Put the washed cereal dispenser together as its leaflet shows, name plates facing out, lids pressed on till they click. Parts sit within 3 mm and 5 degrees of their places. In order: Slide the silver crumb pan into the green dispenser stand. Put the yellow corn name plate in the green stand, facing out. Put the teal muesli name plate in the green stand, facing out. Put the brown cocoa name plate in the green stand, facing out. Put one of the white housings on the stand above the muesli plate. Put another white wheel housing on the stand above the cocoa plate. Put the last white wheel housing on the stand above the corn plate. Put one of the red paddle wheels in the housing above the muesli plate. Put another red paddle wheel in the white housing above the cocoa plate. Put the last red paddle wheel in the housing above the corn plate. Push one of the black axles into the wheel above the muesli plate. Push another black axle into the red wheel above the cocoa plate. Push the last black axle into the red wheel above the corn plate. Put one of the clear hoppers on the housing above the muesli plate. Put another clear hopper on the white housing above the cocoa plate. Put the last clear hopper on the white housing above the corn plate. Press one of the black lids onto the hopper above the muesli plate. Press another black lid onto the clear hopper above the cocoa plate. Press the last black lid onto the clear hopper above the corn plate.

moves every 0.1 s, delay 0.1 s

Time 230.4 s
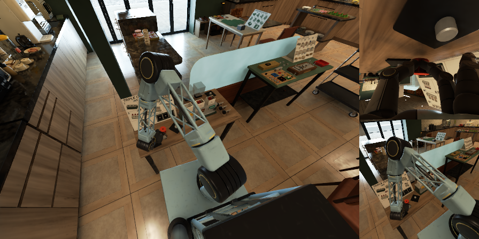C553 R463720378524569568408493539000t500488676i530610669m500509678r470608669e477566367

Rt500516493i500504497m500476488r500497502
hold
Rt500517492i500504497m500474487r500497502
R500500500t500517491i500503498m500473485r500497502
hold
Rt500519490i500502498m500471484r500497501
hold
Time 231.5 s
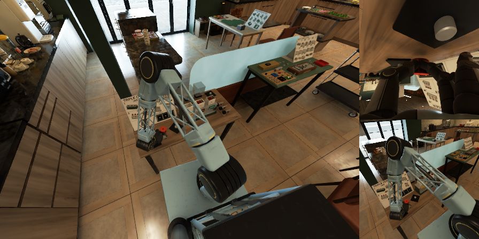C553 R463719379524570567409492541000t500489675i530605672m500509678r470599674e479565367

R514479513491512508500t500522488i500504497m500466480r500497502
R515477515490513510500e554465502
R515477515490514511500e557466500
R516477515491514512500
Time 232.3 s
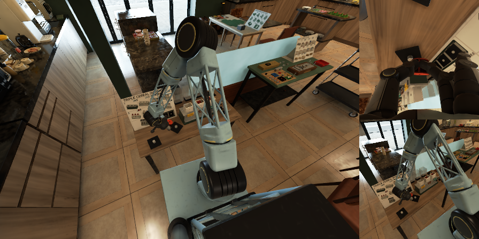C553 R475702389521590539434484573000t500489675i530602674m500509678r470596676e517539365

R516481514495514514500
R516482513495514514500
R517483513496514513500
R516484513497514513500
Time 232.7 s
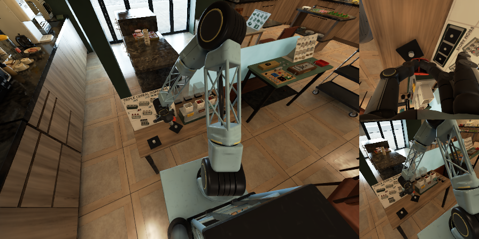C553 R481695394510595529454479586000t500489675i530602674m500509678r470596676e535531359

R516484513498514514500
R517484512499515514500
R517484512499515514500
R515485511500514514500
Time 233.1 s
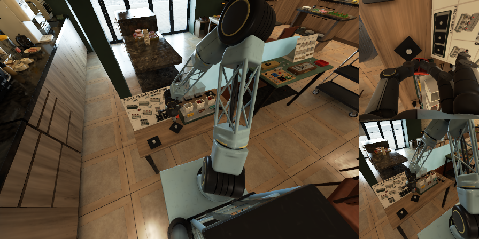C553 R487688400497597526478474594000t500489675i530602674m500509678r470596676e548525352

R516485512501514513500
R516485511501514513500
R515485511502514513500
R513488510503512511500
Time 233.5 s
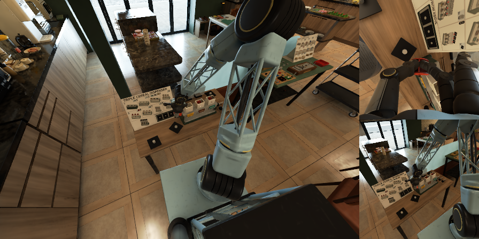C553 R493681405484594529503472596000t500489675i530602674m500509678r470596676e557520344

R509490507503510509500e497491485
R508491506502509507500e513497492
R509491506502508507500e529503497
R509491507502508507500e537507499
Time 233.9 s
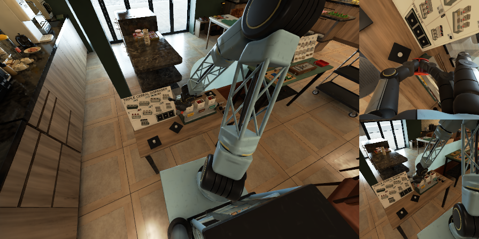C553 R498677408476590535522470593000t500489675i530602674m500509678r470596676e558517338

R507492506503508507500e541510499
R508491507503508507500e541511499
R509491507504509508500e544514499
R510490508505511509500e547517498
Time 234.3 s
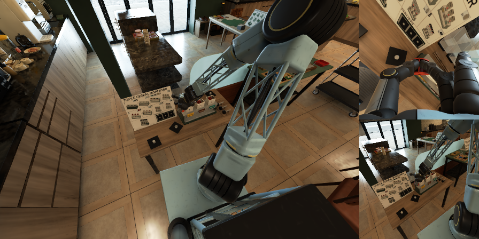C553 R501673411472587541536470588000t500489675i530602674m500509678r470596676e573520337

R511490509505512510500e552523499
R513491510506513510500e560531501
R514492511507515511500e561538503
R514495511508515511500e552538505
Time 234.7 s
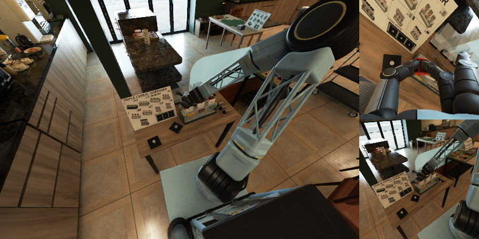C553 R506669415469580552554470578000t500489675i530602674m500509678r470596676e593528336

R513497510509515511500e546540508
R512500510509515510500e545547512
R513502510509516510500e542553516
R513506510509516509500
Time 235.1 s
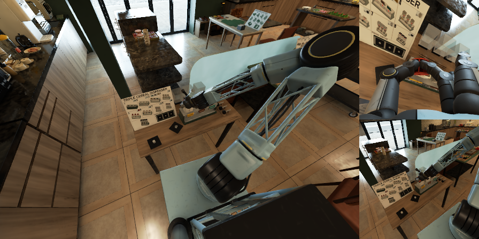C553 R511667419471568567574471561000t500489675i530602674m500509678r470596676e612544339

R511508509509514508500
R509509507508512506500
R507508505507509504500
R504506503505507503500
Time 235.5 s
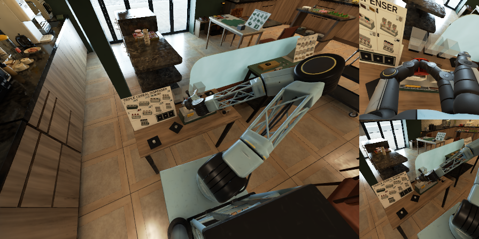C553 R517669424479556580588475541000t500489675i530602674m500509678r470596676e624564346

R503505502
R501503500501502500500
R500501500
hold
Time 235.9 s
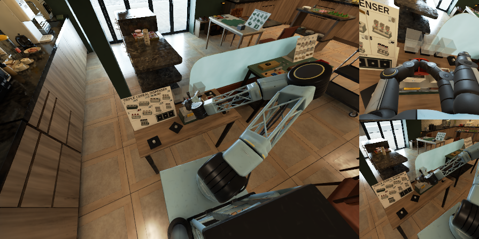C553 R518671425483552584591475534000t500489675i530602674m500509678r470596676e625571349

hold
hold
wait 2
R500503499501499502500
R500507498501498503500
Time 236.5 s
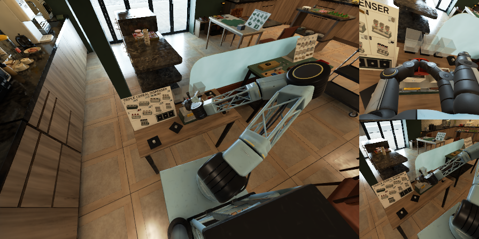C553 R518671425483552584591475534000t500489675i530602674m500509678r470596676e625571350

R501509498501498503500
R501508499
R500506498498500500500
R500502498496500498500
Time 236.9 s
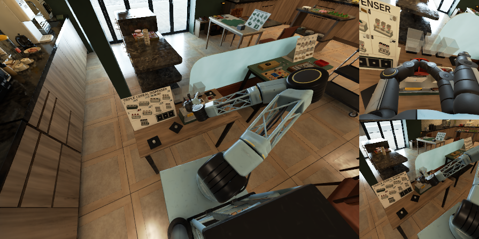C553 R518674424480550584591478535000t500489675i530602674m500509678r470596676e629577349

R499501501492500496500
R498502504489500495500e478465500
R497503506489500495500e476466501
R498504505490500496500e478473502
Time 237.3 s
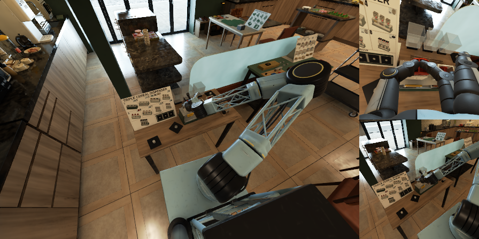C553 R518676424482560578590478538000t500489675i530602674m500509678r470596676e623568350

R499504503494500497500
R499504502
R499503501
hold
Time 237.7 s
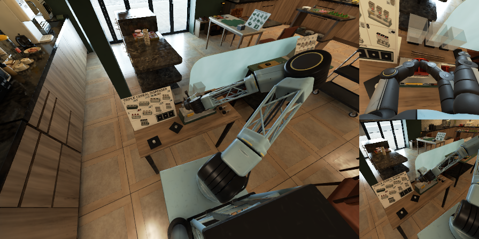C553 R517678426485567573589477540000t500489675i530602674m500509678r470596676e617561351

R500500500
hold
hold
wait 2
R500507499
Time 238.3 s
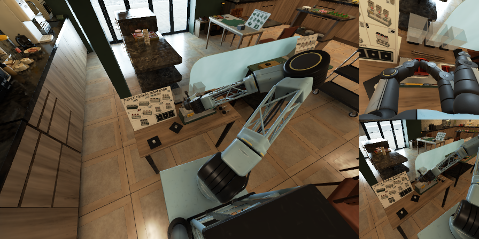C553 R517678426485567573589477540000t500489675i530602674m500509678r470596676e617562351

R500514499
R500515500499500499500
R501510500
R500505499
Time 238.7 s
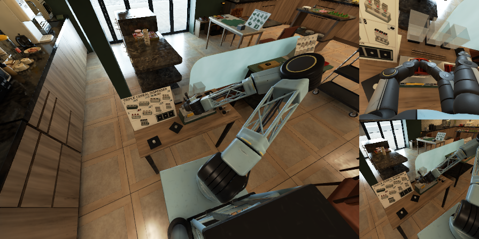C553 R517683426485567572589477540000t500489675i530602674m500509678r470596676e617565354

Rt500516492i500505497m500473485r500499500
Rt500506498i500502499m500490496
Rt500499500i500500501m500500501r500501500
Ri500499501m500501500r500501500
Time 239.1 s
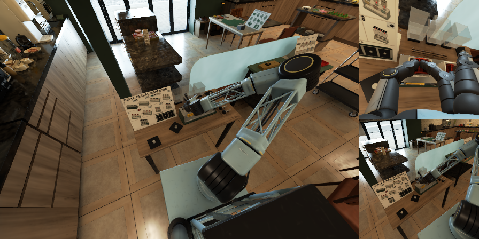C553 R517684426485568572589477540000t500488675i530603673m500509678r470595676e617566355

Rt500499499
Rm500500499
Rt500497499i500504498m500503499r500505497
Rt500495500i500510493m500506499r500513493
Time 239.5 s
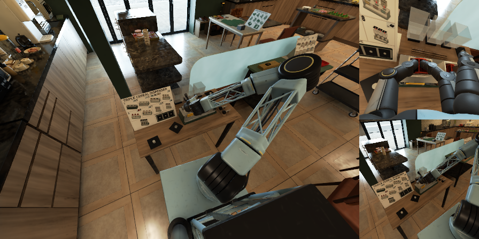C553 R517684426485568572589477540001t500486675i530602674m500511678r470596676e617566355

Ri500515490r500517490
Rt500497501i500510493r500516490
Rt500496501i500515488m500503501r500514489
R500499500t500495501i500510492r500512491
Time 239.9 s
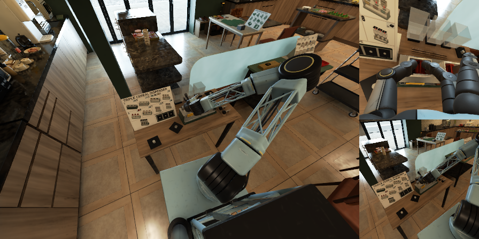C553 R517684426485568572589477540010t500483675i530613667m500516677r470612667e617566355

R500496500t500493501i500509492m500502500r500508493
R500487500t500491501i500505496m500504500r500505496e500490492
R500478498t500492501i500504496
R501473496t500497500
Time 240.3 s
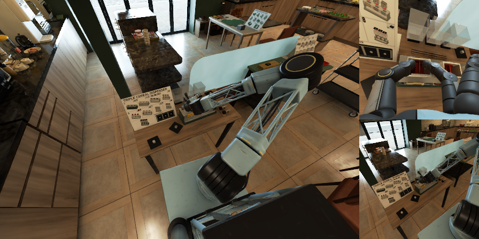C553 R517681426485568572589477540018t500477676i530621660m500519678r470623658e617564353

R501473495t500501500
R502479495
R501486496
R501494499
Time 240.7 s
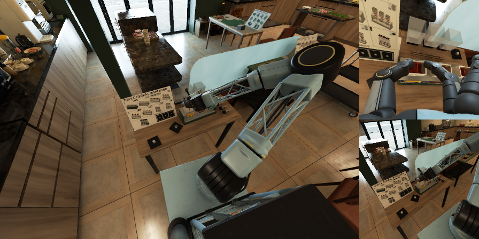C553 R518671424485568572589477540023t500475676i530624657m500521678r470625657e615553345

Rt500501500
hold
R500499500
hold
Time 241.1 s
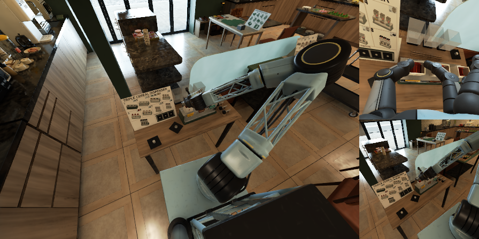C553 R518669424485568572589477540022t500476676i530625657m500521678r470625657e615551344

hold
hold
R512501503497500499500t500497500m500503500
R525503506494500498500t500493500m500507500e502485482
R540504510491500497500t500490500m500510500e497476474
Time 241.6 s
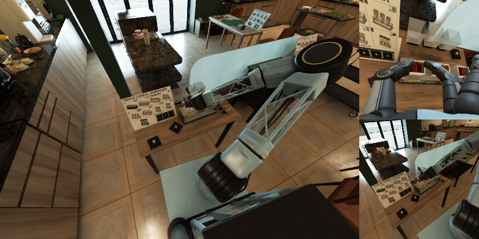C553 R520669424486569571589477540023t500476676i530625657m500522678r470625657e615549342

R549506512489501496500t500489500m500511500e487467473
R552505513488501496500t500488500m500512500e474461476
R550505511487501496500t500488500m500512500e464460484
R542504510489501497500t500488500m500512500
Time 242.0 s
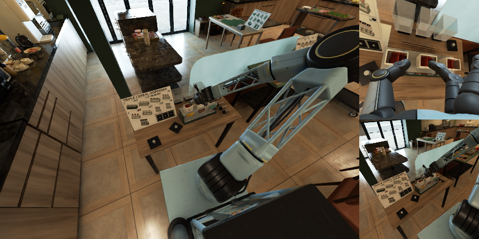C553 R539672428490579561588479543046t500464676i530625657m500534678r470625657e610537332

R532502509492501498500t500488500m500511500
R527502507493501498500t500487500m500511500e469482502
R527503506493501497500t500487500m500512500e485493502
R528504507493501497500t500487500m500512500e505505502
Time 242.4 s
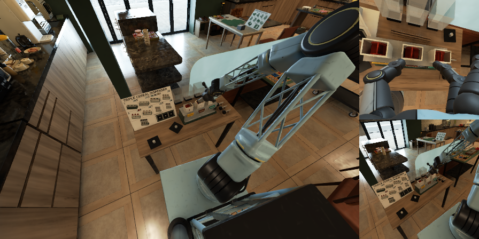C553 R554673432492586550588482544074t500451676i530625657m500548678r470625657e597527330

R529506507493502498500t500488500m500512500e521514502
R523505505494501499500t500490500m500509500e523515501
R517505503495501499500m500506500
R519505504495501499500t500496499
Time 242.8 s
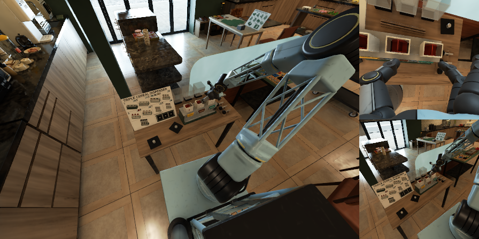C553 R565675435495591542588484544101t500437677i530625657m500562678r470625657e603531331

R528509507493501499500
R539515510490502499500
R547520512488502498500
R549523513488502498500
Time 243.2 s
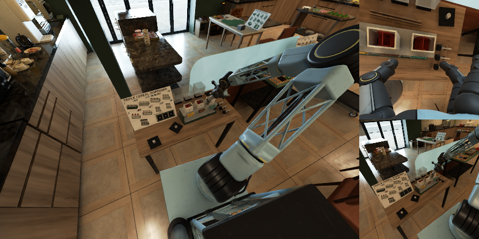C553 R577679437497595532589487544107t500434676i530625657m500564678r470625657e614540332

R549526513488503498500
R547531512489504498500
R542535512489503498500
R537540510491503499500
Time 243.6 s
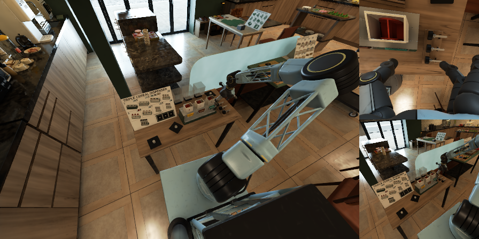C553 R597690442500599515590494543108t500433676i530625657m500564678r470625657e625558339

R531543508493502499500
R524541505494502498500
R517535504496501498500
R510524503498501499500
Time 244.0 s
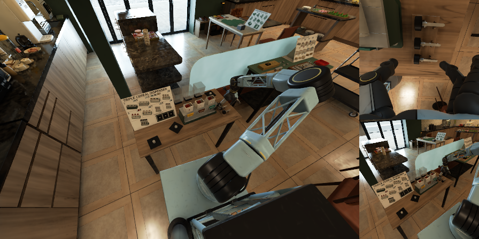C553 R611708445500600503592499540108t500433676i530625657m500564678r470625657e629575347

R506515502
R503506501
R500502500500500499500
hold
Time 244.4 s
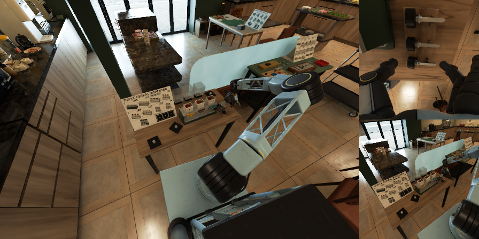C553 R614715446501600501592499540108t500433676i530625657m500564678r470625657e630581350

hold
R500500500
hold
hold
R500511501
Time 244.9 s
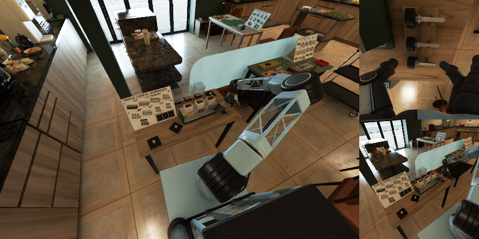C553 R614715446501600501592498540108t500433676i530625657m500564678r470625657e630581351

R500521501500499500500
R499526500
R499521500
R500514500e498506505
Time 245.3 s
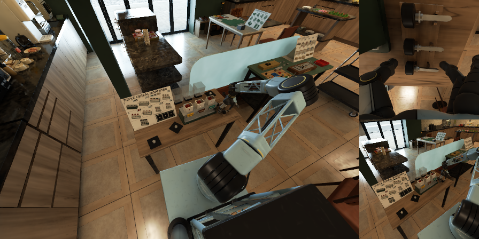C553 R614724446501600500591499540108t500433676i530625657m500564678r470625657e630586353

R501509500
R500504500
hold
hold
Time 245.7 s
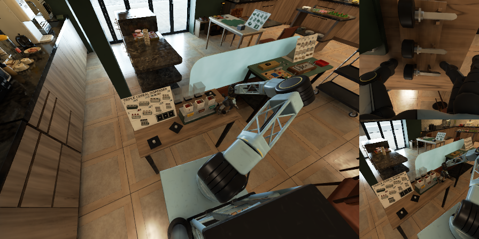C553 R614727446501600501591499540108t500433676i530625657m500565678r470625657e630588354

Rt500506500m500497500
Rt500508500m500496500
Rt500507500
Rt500504501m500495500
Rm500495500
Rm500495500
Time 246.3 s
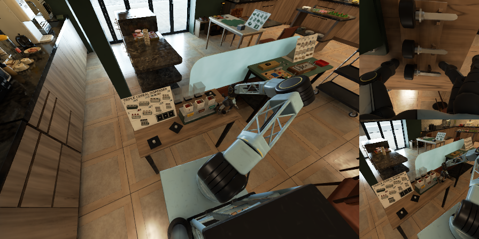C553 R614727446501600500591499540101t500437676i530625657m500561678r470625657e630588354

Rt500503500m500495500
Rt500504500m500495500
Rm500495500
Rt500505500m500495500
Rm500495500
Rt500505500m500495500
Rt500505500m500495500
Rt500505500m500495500
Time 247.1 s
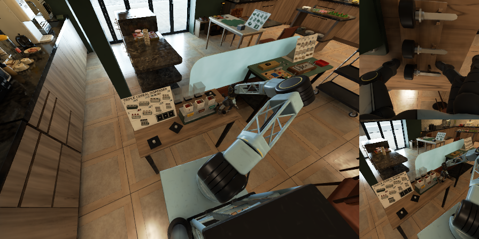C553 R614727446501600501591499540089t500440676i530625657m500552678r470625657e630588354

R500500500t500505500m500495500
Rt500505500m500499500
Rt500505500m500501500
Rt500505500
Rt500505500
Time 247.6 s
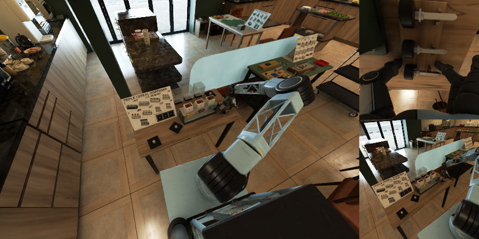C553 R614727446501600501591499540082t500446675i530625657m500551678r470625657e630588354

Rt500505500
Rt500505500
Rt500502500i500499501m500496500
R502500500t500505500i500495504m500491500r500496503
R504500500500499500500i500494505r500494505
R506501500500497500500t500507500i500493506r500493506
R509502500500496499500t500508500i500494505m500492499r500492506
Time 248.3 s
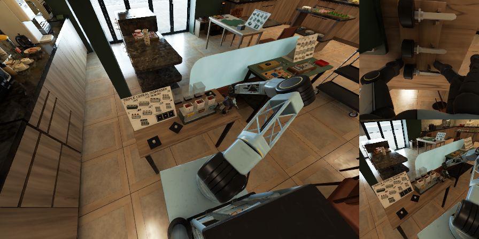C553 R615726446501600501591499541075t500448676i530621660m500546678r470621660e630588354

R511502499500495499500t500509500i500493505m500492499r500492506
R512503499500495499500t500510500i500492506m500491499r500493505
R513503499501495499500t500511499i500492505m500491499r500492505
R512503500501495499500t500511499i500492505m500489498r500492505
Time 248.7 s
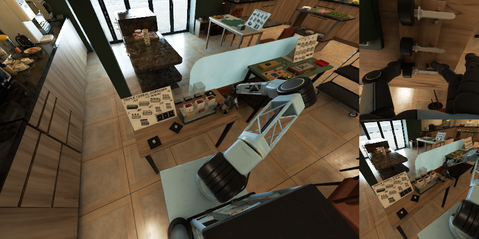C553 R618726446501600500588499547064t500453676i530613666m500540677r470612667e632589353

R512503499500495499500t500512499i500492505m500487498r500492505
R512503499500495499500i500492505m500485498r500492505
R512503499500495499500i500492504r500493504
R511503500500496500500m500485497
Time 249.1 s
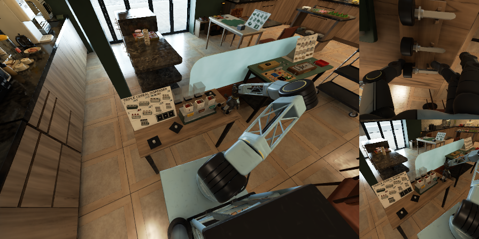C553 R623726446501600501585499553063t500454676i530603672m500541678r470603673e634591351

R509503500500496500500i500496502r500497501
R507503500i500497501r500498501
R505503499500498499500i500497501r500497501
hold
